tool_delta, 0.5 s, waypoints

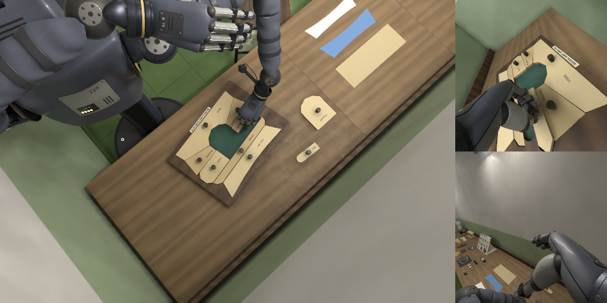R -7 482 344, 55 64 53, 82 -30 -48, 96, tips 15 -12 123, 21 106 124, 4 106 125, -13 107 122, -28 104 102. L 80 1131 343, -1 100 -1, 57 1 82, 11, tips 15 -35 124, 22 -61 126, 4 -61 126, -13 -55 122, -28 -57 109. Camera 1181, 1 99 17, 100 -1 0

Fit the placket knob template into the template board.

R500500500t500500500 L500502509500500500489t501486496i499508497m500507497r500500500l500500500
